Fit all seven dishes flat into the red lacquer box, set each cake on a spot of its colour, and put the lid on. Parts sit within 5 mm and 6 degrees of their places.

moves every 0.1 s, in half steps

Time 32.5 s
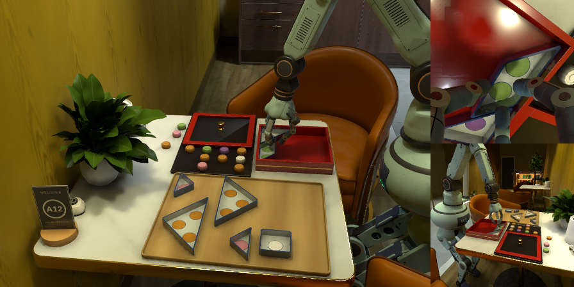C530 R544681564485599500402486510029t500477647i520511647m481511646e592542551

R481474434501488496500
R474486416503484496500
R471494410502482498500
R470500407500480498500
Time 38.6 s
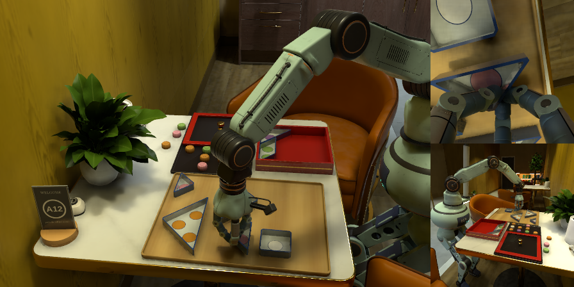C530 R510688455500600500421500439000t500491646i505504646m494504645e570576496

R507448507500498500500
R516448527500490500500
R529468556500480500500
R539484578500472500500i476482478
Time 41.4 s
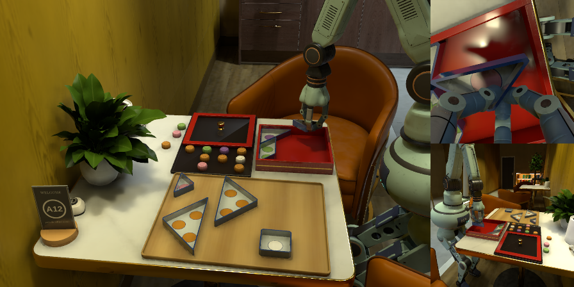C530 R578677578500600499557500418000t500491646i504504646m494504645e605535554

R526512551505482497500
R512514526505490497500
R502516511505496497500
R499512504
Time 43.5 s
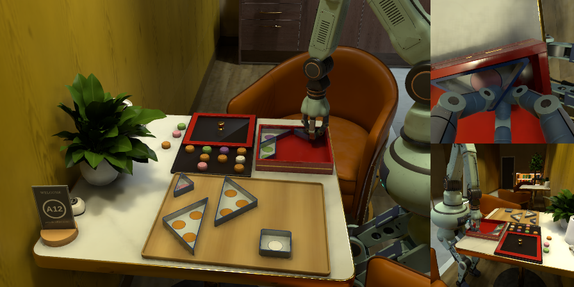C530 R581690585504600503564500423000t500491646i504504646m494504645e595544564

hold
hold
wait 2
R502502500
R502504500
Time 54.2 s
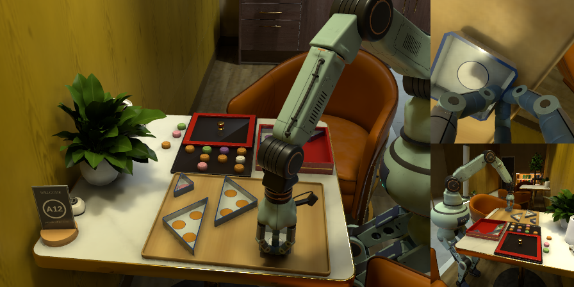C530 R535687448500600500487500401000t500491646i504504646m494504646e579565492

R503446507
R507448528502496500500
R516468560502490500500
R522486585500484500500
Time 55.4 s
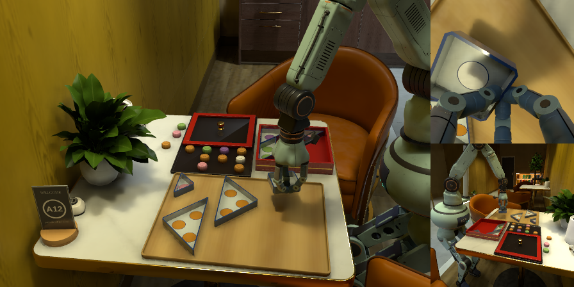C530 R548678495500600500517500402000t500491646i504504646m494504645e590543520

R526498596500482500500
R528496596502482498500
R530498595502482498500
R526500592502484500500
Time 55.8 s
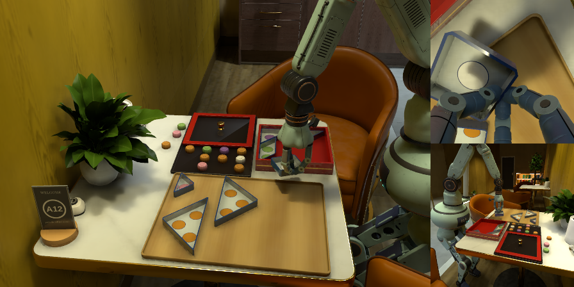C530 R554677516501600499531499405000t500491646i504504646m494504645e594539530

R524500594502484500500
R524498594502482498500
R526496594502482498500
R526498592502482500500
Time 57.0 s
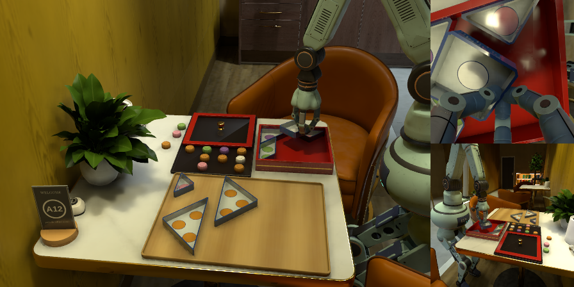C530 R570679573501600500563499422000t500491646i504504646m494504645e601538554

R501518508
R500512502502500500500
R500506500
hold
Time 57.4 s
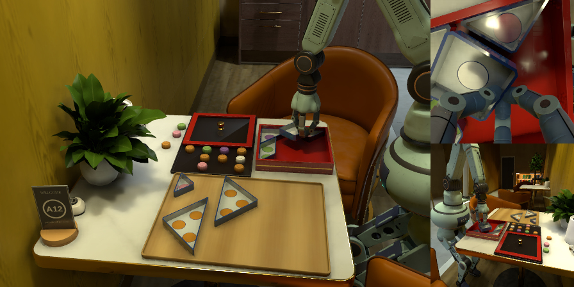C530 R570682575501600501563500422000t500491646i504504646m494504645e598539555

hold
R500502500502498500500
R500504500
R500508502502498502500
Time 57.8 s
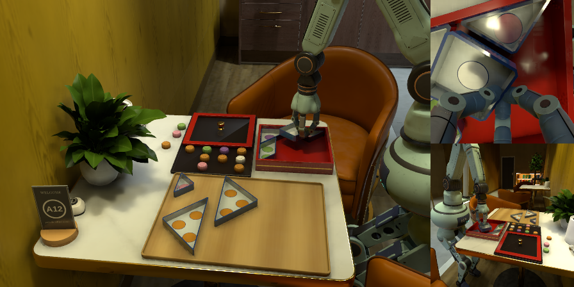C530 R570682575501600501564500423000t500491646i504504646m494504645e598540555

R499512504502498502500
R500516502502498500500
R500518502502498500500
R500518502502500502500
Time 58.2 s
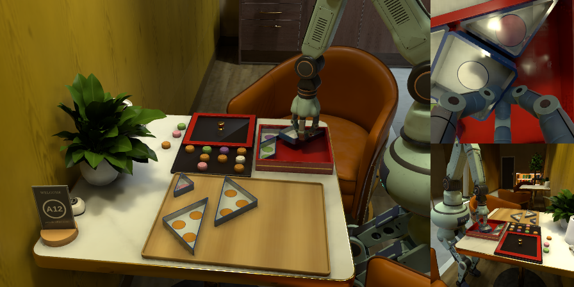C530 R570685575500600502565502424000t500491646i504504646m494504645e595542557

R500518502502500502500
R500516500502500502500
R500514500504500503500
R500510500
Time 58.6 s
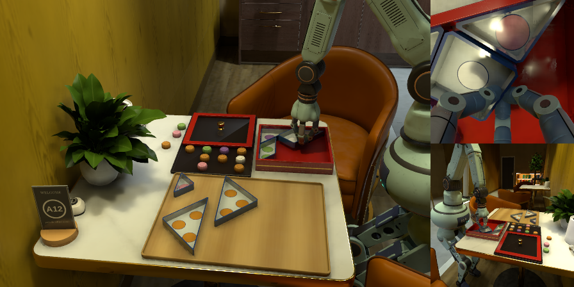C530 R570689575499600504565504424000t500491646i504504646m494504645e593544558

R500506500
hold
hold
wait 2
R500500502
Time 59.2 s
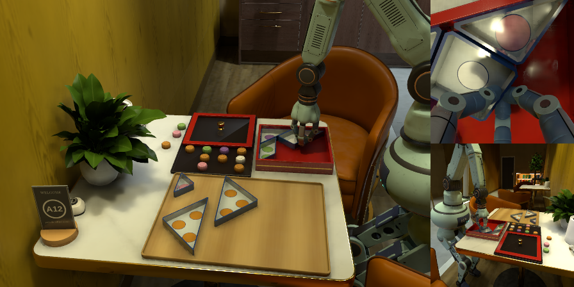C530 R570690576498600504565504424000t500491646i504504646m494504645e592545558

R499502504
R499504504
hold
R498502500
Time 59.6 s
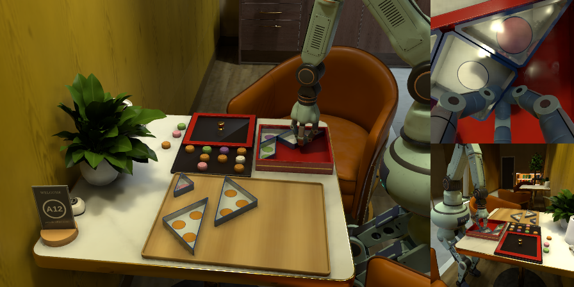C530 R570691576498600504565504424000t500491646i504504646m494504645e591545559

hold
R500500500
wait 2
Rt500518490i479487483m520488485
Rt500506497i492495495m507496496
Rt500499500i501500500m499500500
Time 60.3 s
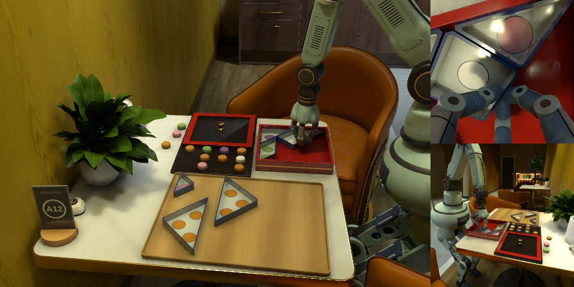C530 R570691576498600504565504424000t500491647i505504646m494504646e591545559

Rt500497500i503501500m498501500
Rt500496499i504502499m496502499
Rt500488499i512506500m491505500
Ri512505500m491505501
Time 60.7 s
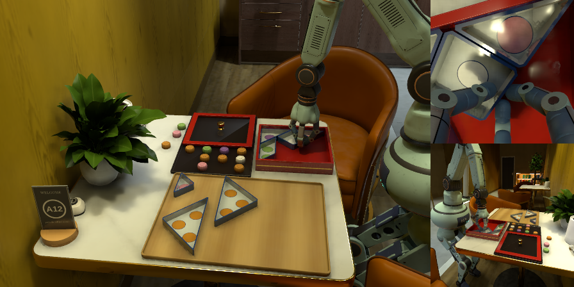C530 R570691576498600505565504424017t500481646i513509646m487508645e591545559

Rt500494500i509504500m493504501
Ri504501500
Rt500501500m498501500
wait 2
R500494500
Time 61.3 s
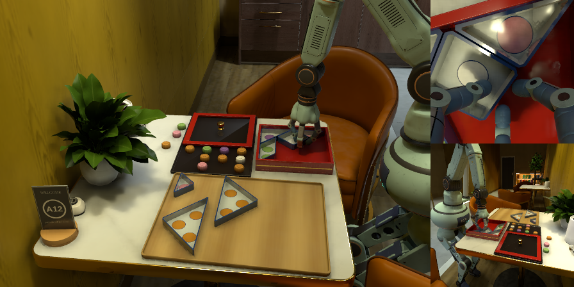C530 R570691576498600505565504424027t500478646i518510646m482511646e591545559

R500486498
R502476498
R500468500
R496458497498500500500
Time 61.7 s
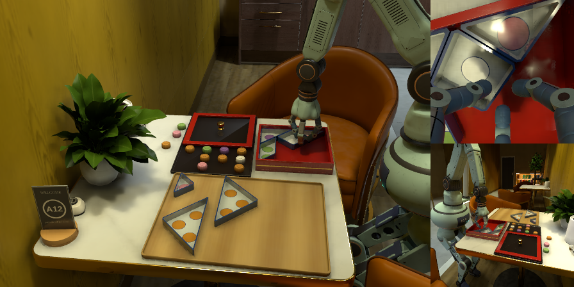C530 R570687576498600505565505424027t500478646i518510646m482511646e595542557

R491452492
R467458478
R443470464
R427484451498502498500
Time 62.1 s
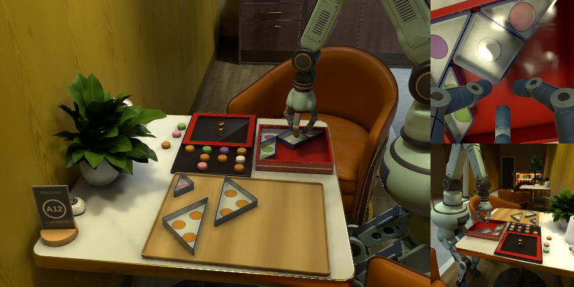C530 R564678571498600504565504424027t500478646i519510646m482511646e600537551

R422494446
R418500445
R416502445
R416502445498500502500
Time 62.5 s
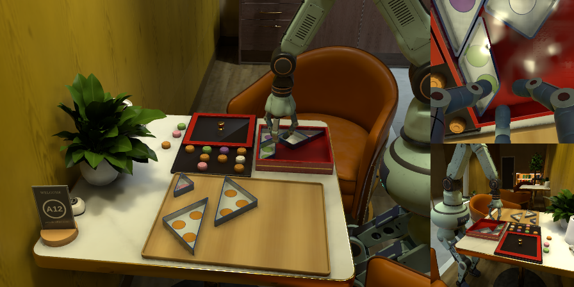C530 R546677560500600504564503423027t500478646i519510646m482511646e592541547

R417500443
R419498443498502502500
R419500443
R420500445498500500500
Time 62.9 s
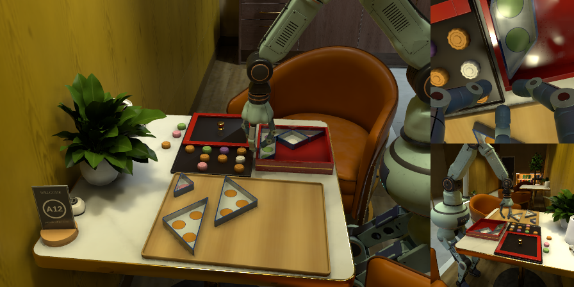C530 R528677547500600503563502423027t500478646i519510646m482511646e584547542

R418498447498500500500
R414498446498502502500
R414498444498502502500
R415500442
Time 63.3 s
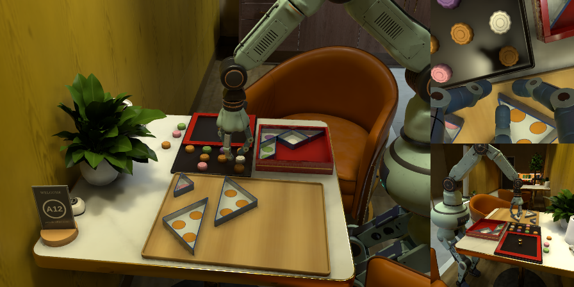C530 R510676535500600502563501422027t500478646i519510646m482511646e574556536

R413502440
R416502445498500502500
R420500449
R431498455498502500500
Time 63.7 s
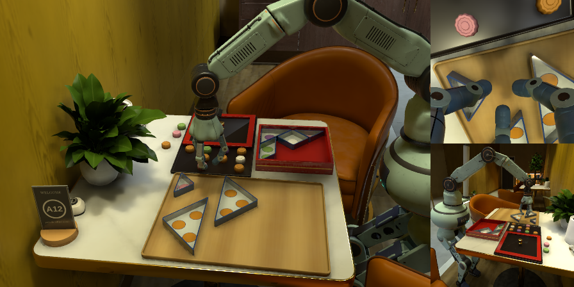C530 R491676523500600501563501422027t500478646i519510646m482511646e565569530

R442498459
R455500468
R467500478498500502500
R482500489
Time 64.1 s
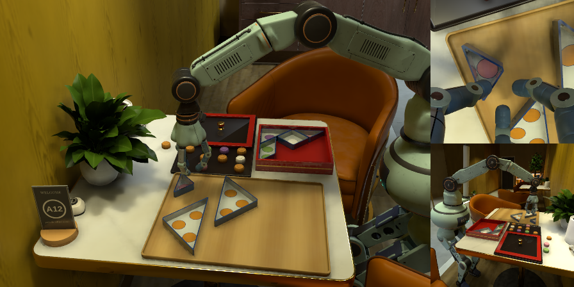C530 R481676515501600500562499421027t500478646i519510646m482511646e560580526

hold
hold
hold
R500506500i501501500m499500500
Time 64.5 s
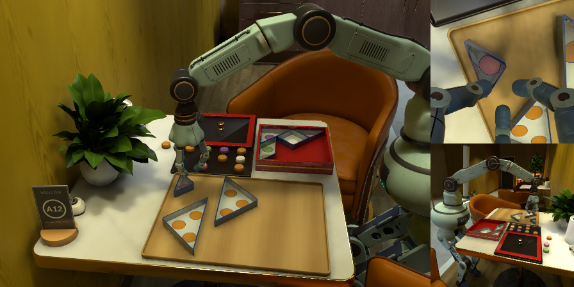C530 R480676515501600500562499421027t500478646i519510646m482511646e559580526

R500514500
R502522500
R502528498
R500534498500502500500
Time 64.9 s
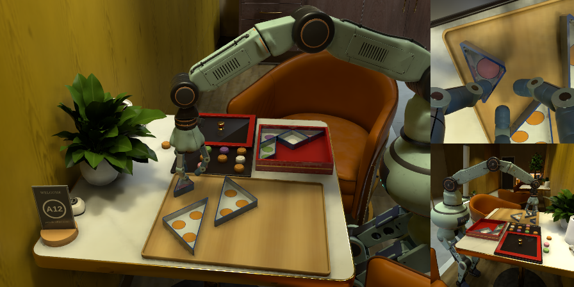C530 R480679515501600500562499421028t500478646i519511646m481511646e558582526

R500540500
R500538500
R500532500
R500526500
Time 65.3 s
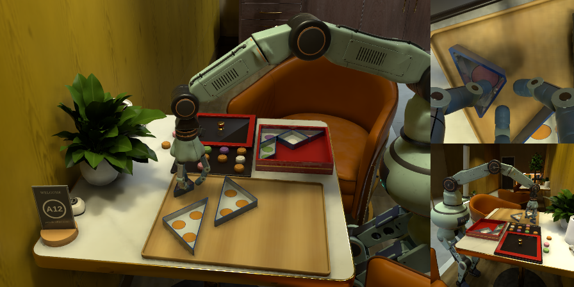C530 R480688515501600500561499421028t500478646i519511646m481511646e557587526

R502518500
R502512500
R500510500
R500506500
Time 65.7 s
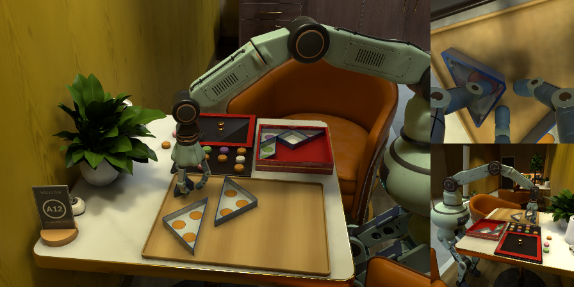C530 R481691515501600500561499421028t500478646i519511646m481511646e556588526

hold
hold
Rt500504500i496498500m504498500
hold
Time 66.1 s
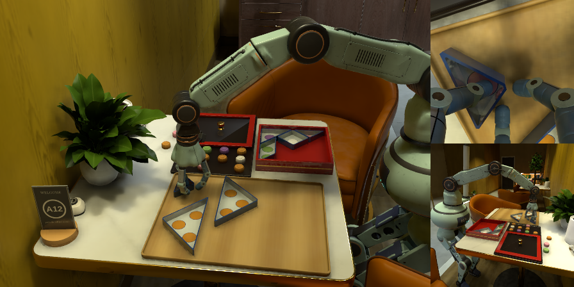C530 R481692515501600500561499421024t500480646i518510646m483510646e556588526

Rt500504500i496498500m504498500
Rt500504500i496498500m504497500
Rt500504500i496498500m504497500
Rt500504500i496498500m504497500
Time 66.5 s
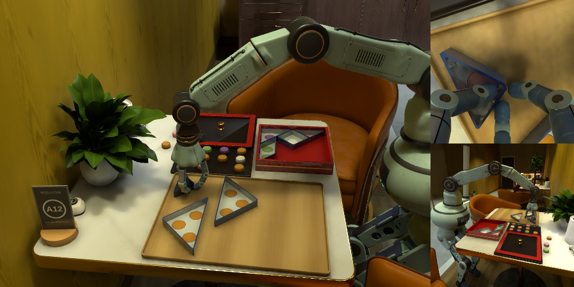C530 R481692515501600500561499421014t500485646i513508646m487507647e556588526

Rt500504500i496497500m504498500
Rt500504500i496497500m504498500
Rt500504500i496497500m504498500
Rt500499500i496497500m505497500
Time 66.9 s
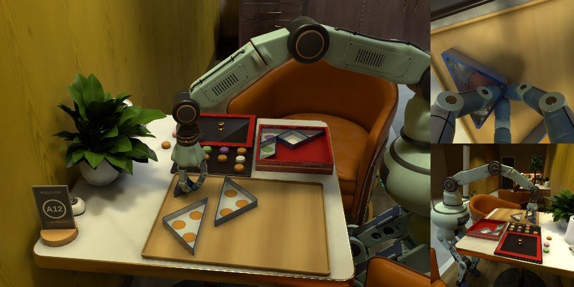C530 R481692515501600500561499421006t500489647i510506647m491505647e556588526

Ri495497500m500499500
Ri494497499
Rt500510496i490494493m511493493
Rt500518490i481489484m522488484
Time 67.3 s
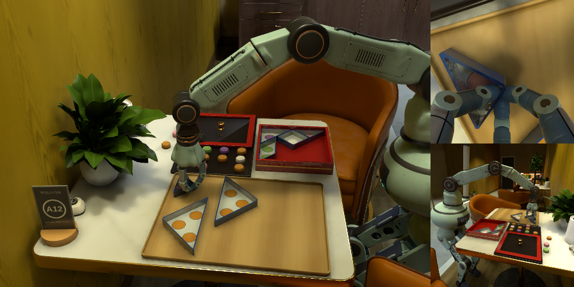C530 R481692515501600500561499421001t500489646i505504646m493504646e556588526

Rt500524485i474485476m529484476
Rt500522486
R500492500i475485479m527485478
R500484500
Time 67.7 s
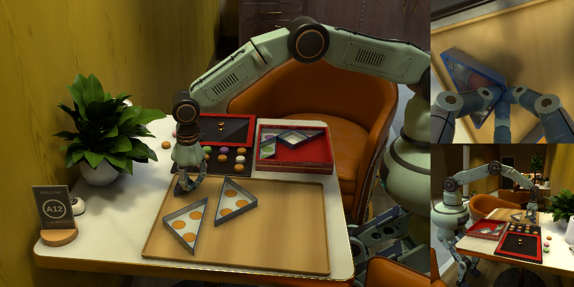C530 R481691515501600500561499421000t500490645i505503645m494503645e556588526

R500474498t500521487
R500466498
R502454500
R509450506
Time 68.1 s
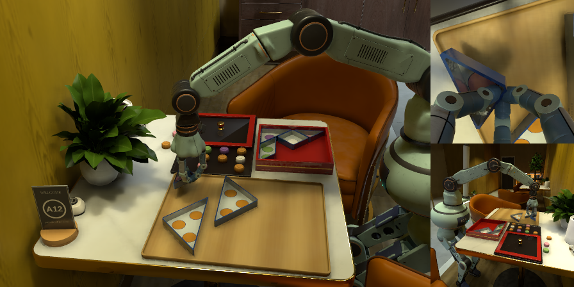C530 R481683515500600499561499421000t500490645i505503645m494503645e558584526

R533456522
R559472537
R575486548
R581496549
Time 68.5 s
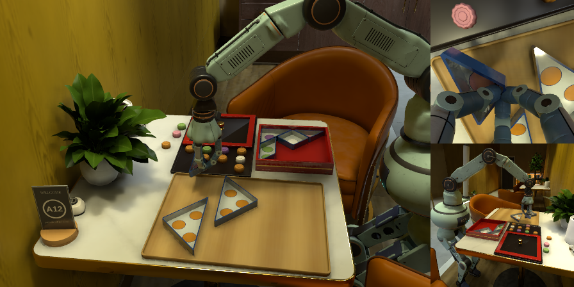C530 R492677521500600499561500421000t500490645i505503645m495503645e565569530

R581500549
R579498548
R579498548500498498500
R581500549
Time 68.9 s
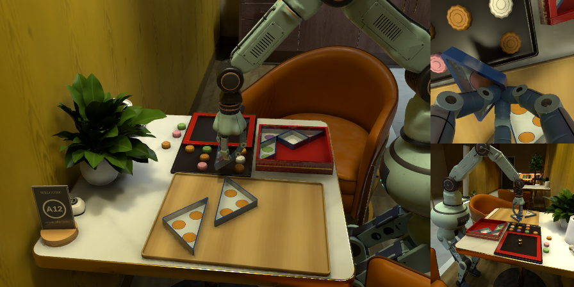C530 R509677532500600499562499421000t500490645i505503645m495503645e574557536

R580500551
R584500553
R582498553502498498500
R580498553
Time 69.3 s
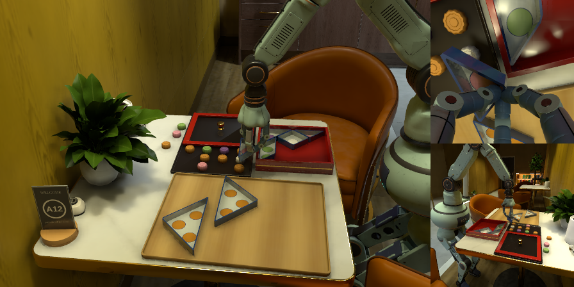C530 R527677544500600500562500422000t500490645i505503645m495503645e583548541

R578498550
R578498550
R580498553
R580500551500498500500
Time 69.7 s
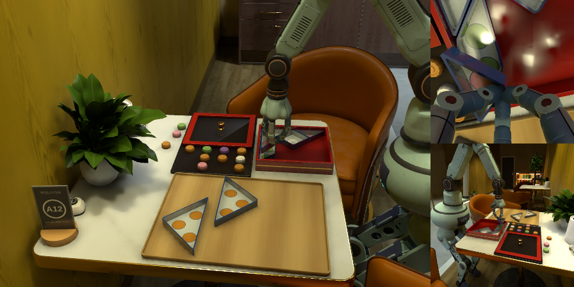C530 R547677556500600500563500422000t500490645i505503645m495503645e591542546

R577504548
R569508545
R545518530
R520524514
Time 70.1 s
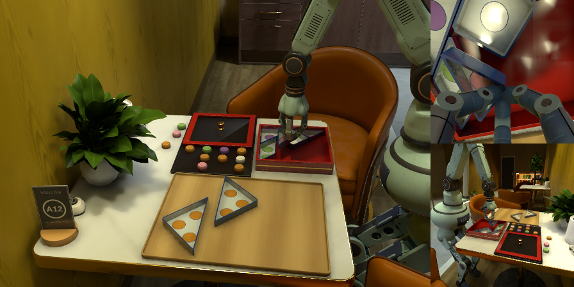C530 R559680564500600499563500422000t500490645i505503645m495503645e596539550

R505522505
R502514502
R502506502
R500502500
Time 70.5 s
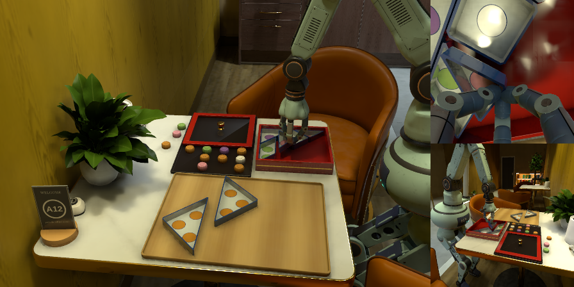C530 R560683565500600500563500422000t500490645i505503645m495503645e594541551

hold
hold
R500502500
R502504500500500502500
R502506502501502504500
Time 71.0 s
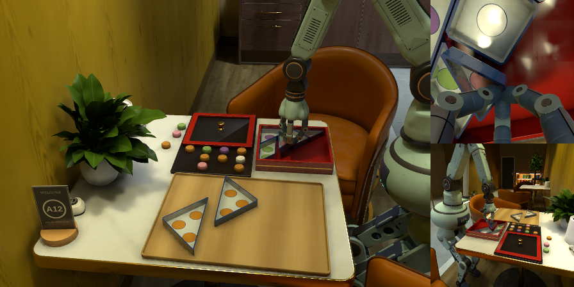C530 R559683565500600500563500422000t500490645i505503645m495503645e593541551

R500510502501502504500
R500512502499502504500
R502514502499502504500
R501516504501502504500
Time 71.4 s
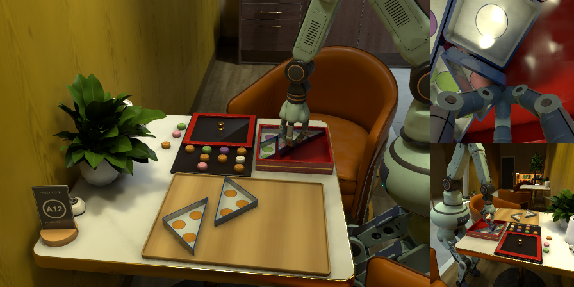C530 R560686565497600500562502421000t500490645i505503645m495503645e592543552

R501514504501502504500
R500512502
R502510500499502504500
R500508500
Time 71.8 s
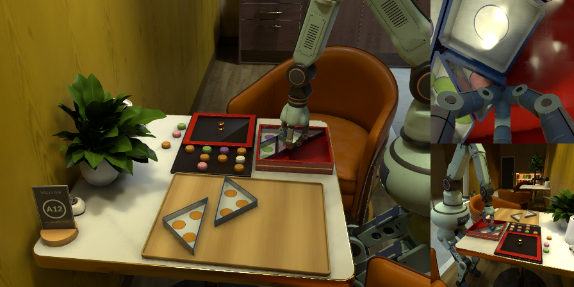C530 R560689566494600500561504421000t500490645i505503645m495503645e590544553

R502506502499500504500
hold
R500500500
hold
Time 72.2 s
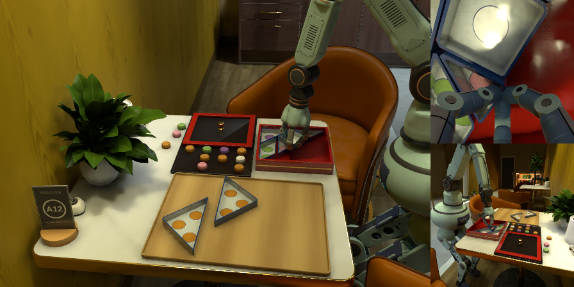C530 R560689566492600500561505421000t500490645i505503645m495503645e590545554

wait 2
R500500502
R498502502
R497504504
R497502504
